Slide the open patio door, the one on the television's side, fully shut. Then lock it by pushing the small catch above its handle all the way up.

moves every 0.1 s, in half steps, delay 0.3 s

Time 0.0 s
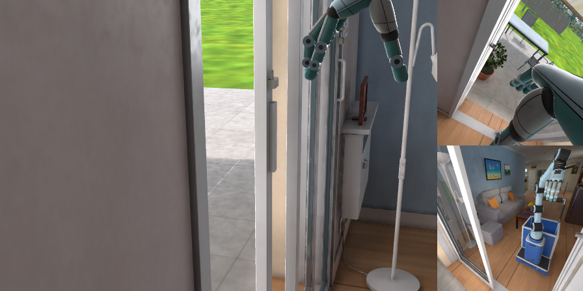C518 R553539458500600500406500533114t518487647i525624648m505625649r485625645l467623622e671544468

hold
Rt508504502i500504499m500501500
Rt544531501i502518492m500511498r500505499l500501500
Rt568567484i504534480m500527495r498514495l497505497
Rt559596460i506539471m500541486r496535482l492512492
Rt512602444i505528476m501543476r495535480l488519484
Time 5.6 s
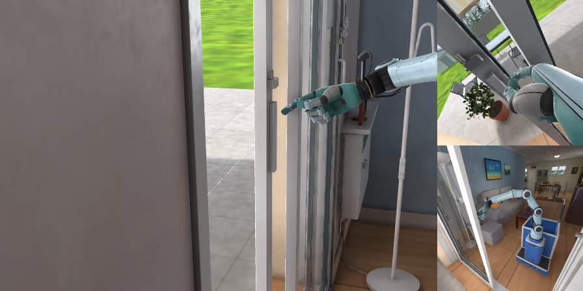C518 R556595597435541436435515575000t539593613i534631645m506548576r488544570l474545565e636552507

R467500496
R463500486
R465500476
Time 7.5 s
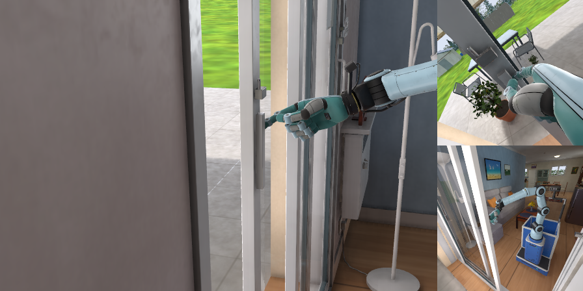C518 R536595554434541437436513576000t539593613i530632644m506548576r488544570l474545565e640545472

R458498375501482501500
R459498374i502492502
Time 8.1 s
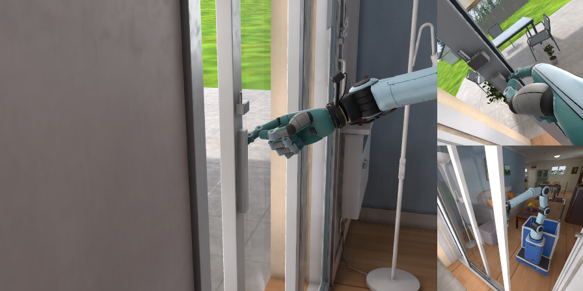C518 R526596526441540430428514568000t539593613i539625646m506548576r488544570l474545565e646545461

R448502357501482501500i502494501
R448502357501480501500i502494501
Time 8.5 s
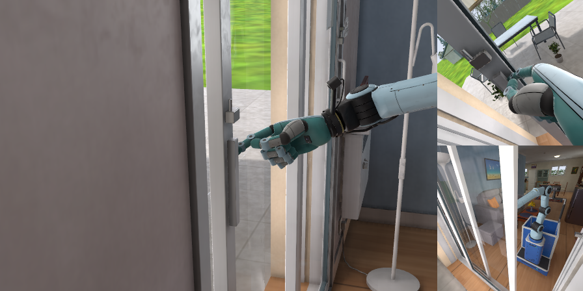C518 R520596508443540429427513567000t539593613i536628646m506548576r488544570l474545565e653546456

R451502366501482499500
R451502368
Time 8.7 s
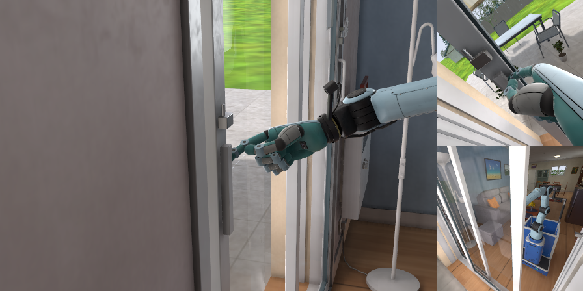C518 R516596498444540427425513565000t539593613i536628645m506548576r488544570l474545565e656546455

R452504370500484500500i501497501
R455504373500484500500
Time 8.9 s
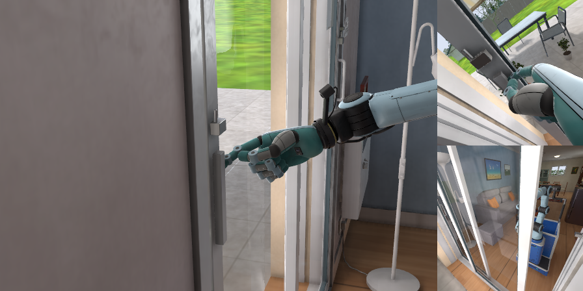C518 R513595488446540426423513563000t539593613i535628645m506548576r488544570l474545565e658546455

R459504380500484500500i501498501
R463504390
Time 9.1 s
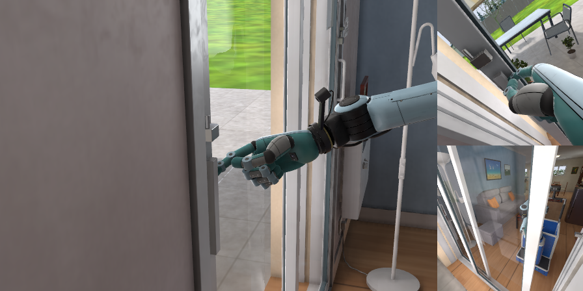C518 R510595479447540425422513561000t539593613i535628645m506548576r488544570l474545565e659546456

R468504402500486500500i501498501
R472504418
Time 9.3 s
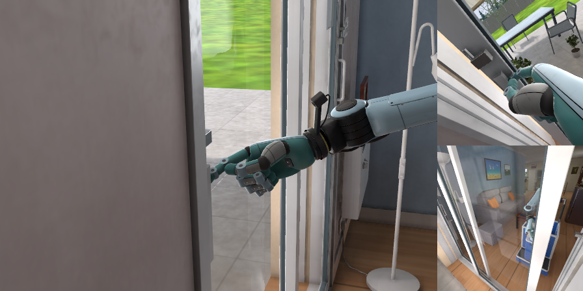C518 R507595470449540424421512560000t539593613i535629645m506548576r488544570l474545565e660546458

R477504432
R483504446
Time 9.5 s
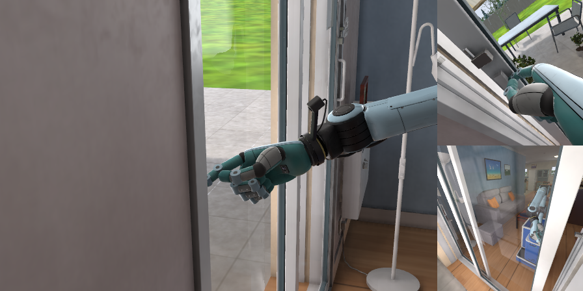C518 R504595462450540423420512558000t539593613i535630645m506548576r488544570l474545565e660546459

R486502458499492499500
R489502469
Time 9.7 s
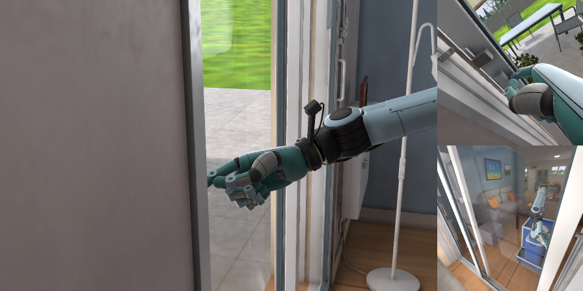C518 R502596456451540422419512557000t539593613i535631645m506548576r488544570l474545565e659546460

R490502476
R493504479
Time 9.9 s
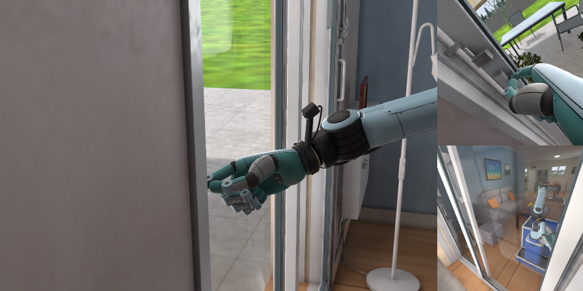C518 R501596452452540422418512556000t539593613i535631644m506548576r488544570l474545565e659546461

R493504482501494499500
R492504480i501494501
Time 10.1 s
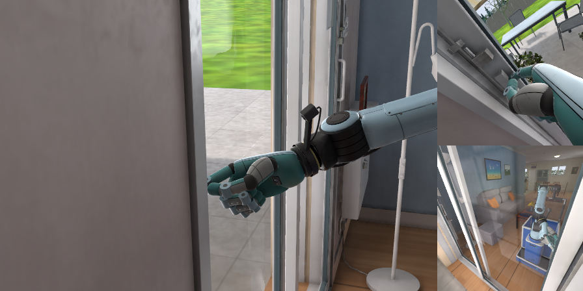C518 R501595451452540422418512556000t539593613i534632644m506548576r488544570l474545565e658546461

R490504479i501494502
R490504476i502493502
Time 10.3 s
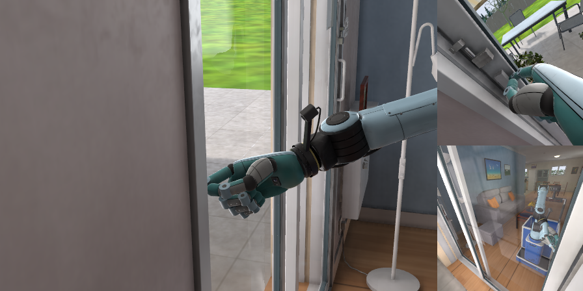C518 R501595450452540422418512556000t539593613i534632644m506548576r488544570l474545565e659546461

R490506476
R490506479i503492503
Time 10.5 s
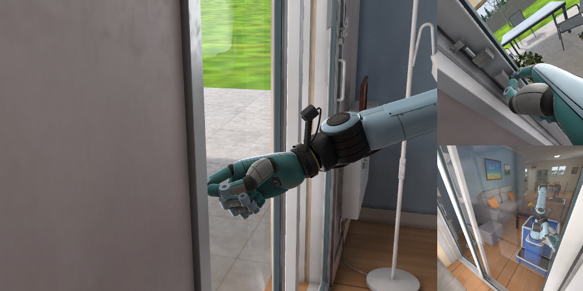C518 R500595449451540422419511557000t539593613i533633643m506548576r488544570l474545565e659546461

hold
hold
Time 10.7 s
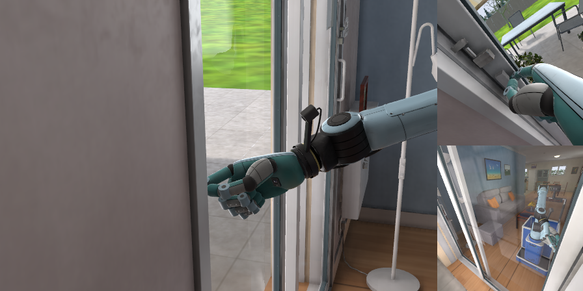C518 R500595449451540423419511557000t539593613i533633643m506548576r488544570l474545565e659546461

R496500496i504491504
R500492506i504490504
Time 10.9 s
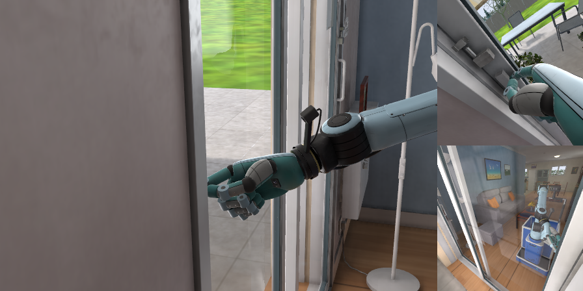C518 R500595448450540423419511558000t539593613i533633643m506548576r488544570l474545565e659546461

R504476513
R507456513
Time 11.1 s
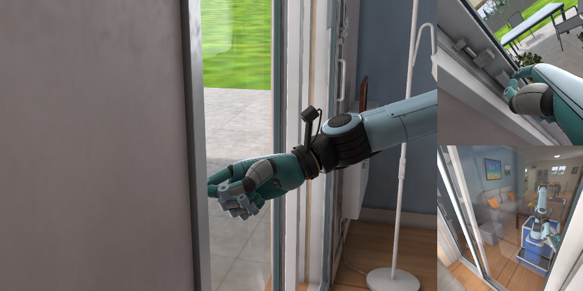C518 R500595448450540423419511558000t539593613i533633643m506548576r488544570l474545565e659546461

R507440507i503492502
R504434499
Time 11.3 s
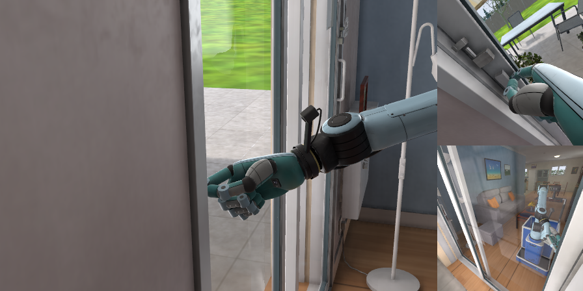C518 R500595449451540422419512557000t539593613i534632644m506548576r488544570l474545565e659546461

R499438487
R493444476i502498501
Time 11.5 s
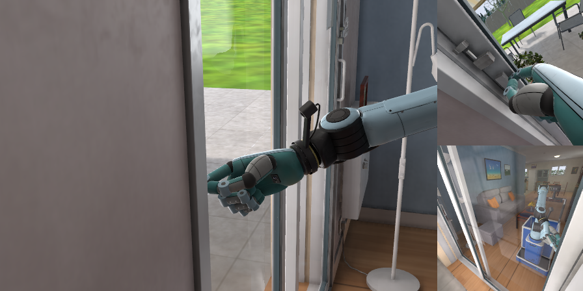C518 R501592450453540422418512556000t539593613i535628646m506548576r488544570l474545565e659545461

R492452475i501499500
R494458483i498505498
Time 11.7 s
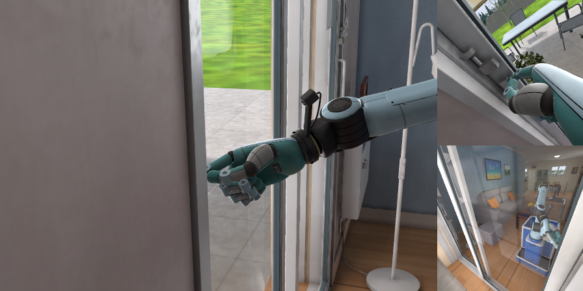C518 R501587450453540421418512555000t539593613i535626646m506548576r488544570l474545565e660545461

R497460492i497506498
R499460496
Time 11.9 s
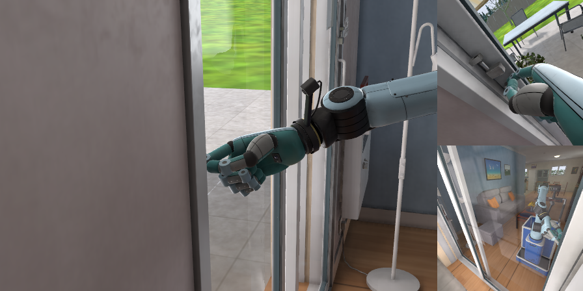C518 R501583448454541421417512555000t539593613i537624647m506548576r488544570l474545565e660544461

R499460499i500505498
R499462499i501504498
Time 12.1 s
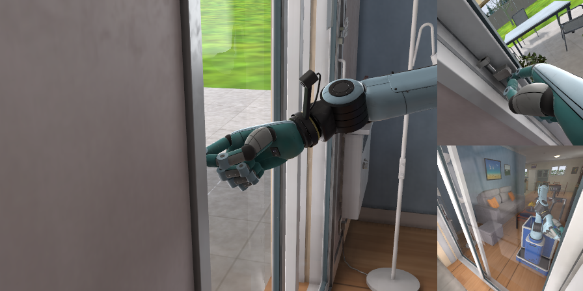C518 R500580446454541421417512554000t539593613i534626646m506548576r488544570l474545565e660544461

R499464499i502504499
R500470497
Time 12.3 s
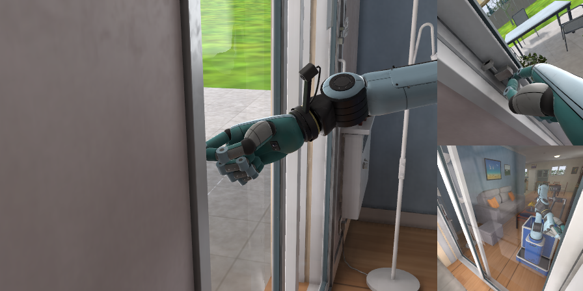C518 R500577446454540421417513554000t539593613i533628645m506548576r488544570l474545565e661544461

Ri504502500
R501484499i504501499
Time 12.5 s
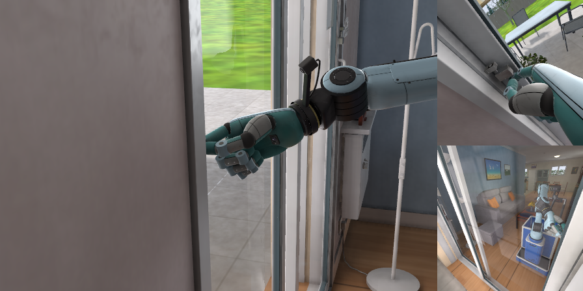C518 R500574446454540421417513554000t539593613i532631644m506548576r488544570l474545565e661543461

Ri505502499
hold
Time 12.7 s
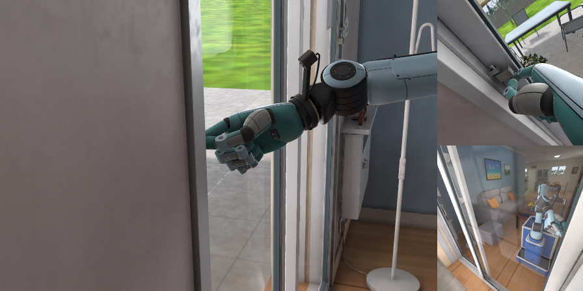C518 R500572446455540421417514554000t539593613i530633644m506548576r488544570l474545565e661543461

Ri507499500
Ri508498500
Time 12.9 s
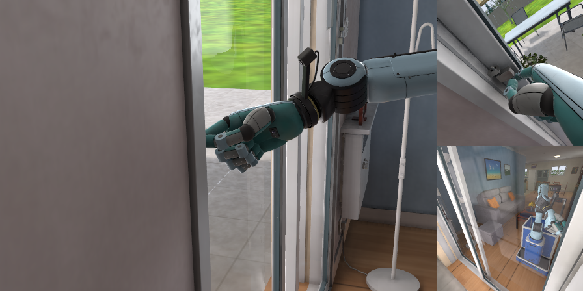C518 R500572446455540420417514554000t539593613i529633644m506548576r488544570l474545565e660543461

R501496499i508496501
R510504501i509496501
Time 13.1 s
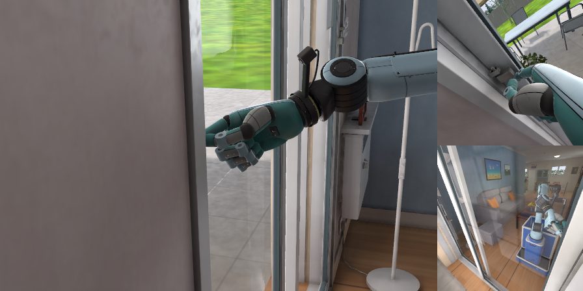C518 R500571446455540420417514554000t539593613i529636643m506548576r488544570l474545565e661543461

R524514504i509495501
R549526507503500503500i509495502
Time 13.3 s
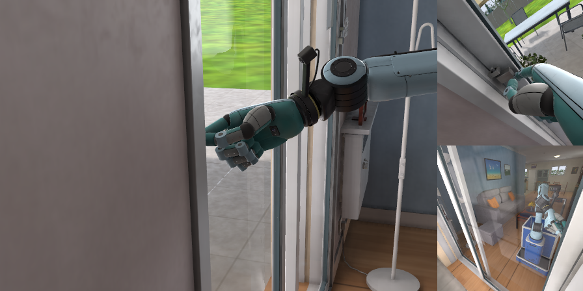C518 R500572446454540421417514555000t539593613i530634643m506548576r488544570l474545565e661543461

R575534510503502503500i508495502
R598540510501504501500i503497501
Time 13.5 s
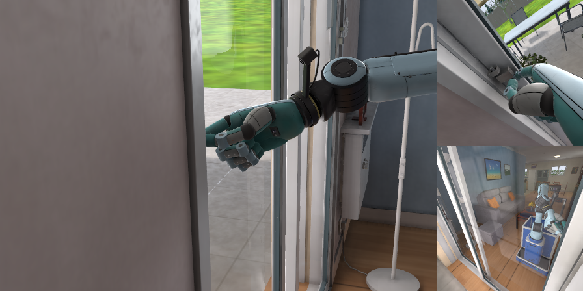C518 R501573447455540420417514554000t539593613i534633643m506548576r488544570l474545565e661543461

R609544510501506499500i496501500
R607538509500506497500i494502500
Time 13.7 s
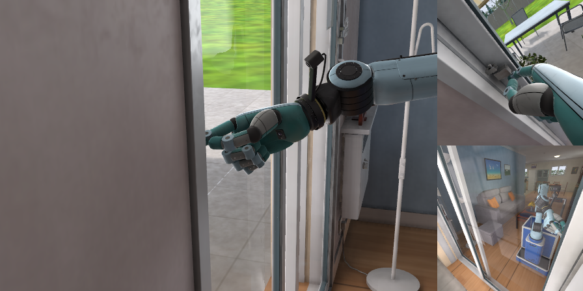C518 R506574447454540421417513555000t539593613i540629645m506548576r488544570l474545565e666544460

R595532507500506497500
R572526504500504497500i498501500
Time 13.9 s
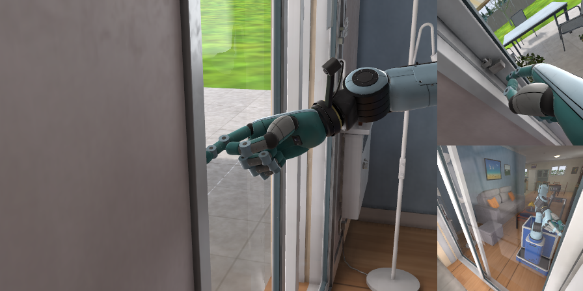C518 R514578448453540422418513556000t539593613i539628645m506548576r488544570l474545565e674546458

R549518504
R527512501
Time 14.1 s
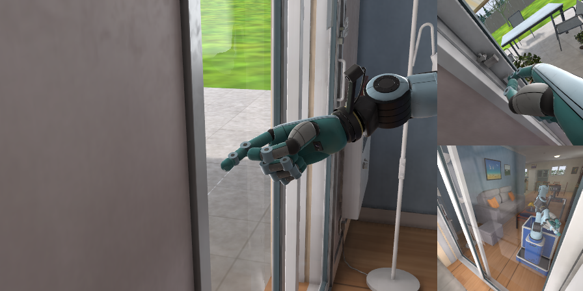C518 R522580449451540422419513558000t539593613i535630645m506548576r488544570l474545565e682549456

R513506501
R506502500501500499500
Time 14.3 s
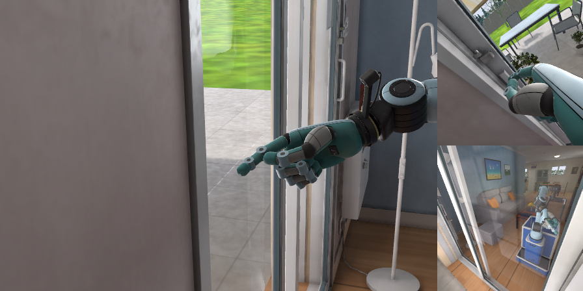C518 R527582449450540423420514558000t539593613i535631645m506548576r488544570l474545565e687551454

hold
hold
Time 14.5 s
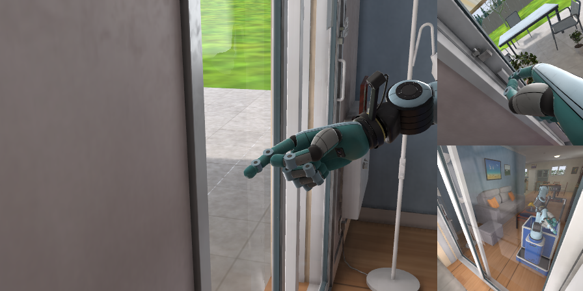C518 R528583449451540423420514558000t539593613i535631645m506548576r488544570l474545565e688551454

hold
hold
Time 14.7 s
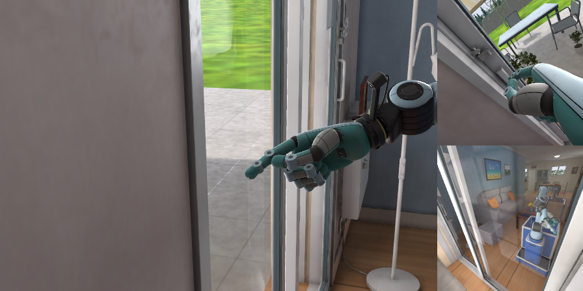C518 R528583449451541423420514559000t539593613i535631645m506548576r488544570l474545565e689551454

hold
hold
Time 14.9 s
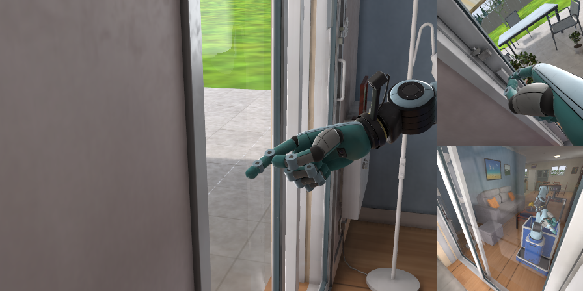C518 R528583449451541423420514559000t539593613i535631645m506548576r488544570l474545565e689551454

hold
hold
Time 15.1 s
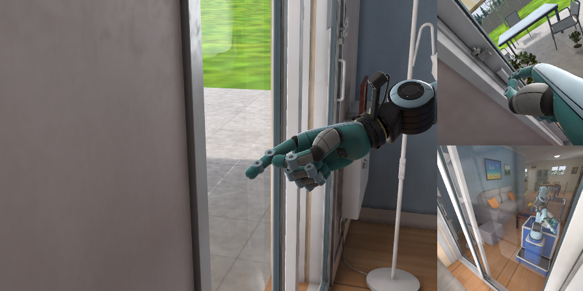C518 R528583449451541423420514559000t539593613i535631645m506548576r488544570l474545565e689551454

hold
hold
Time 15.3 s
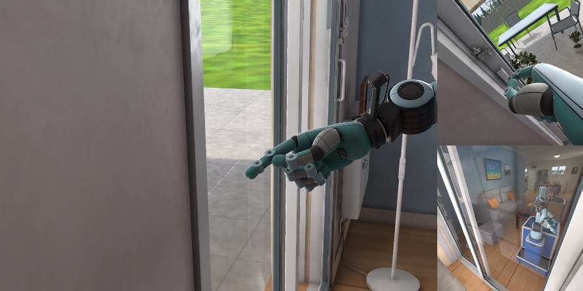C518 R528583449451541423420514559000t539593613i535631645m506548576r488544570l474545565e689551454

hold
hold
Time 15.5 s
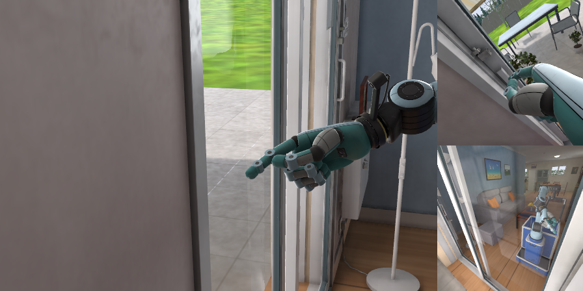C518 R528583449451541423420514559000t539593613i535631645m506548576r488544570l474545565e689551454

done
